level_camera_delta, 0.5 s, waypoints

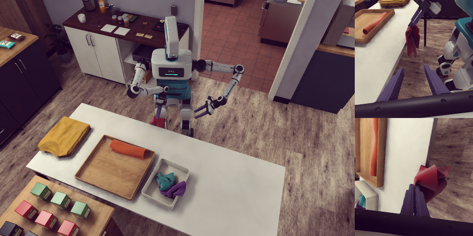R -181 1634 1361, -24 77 -59, 28 64 72, 3. L 150 1584 1353, -77 64 0, 0 0 100, 57. Base. Camera 1721, 0 77 64, 100 1 0

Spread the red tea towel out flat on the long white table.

R493519484507500497497 B500500500
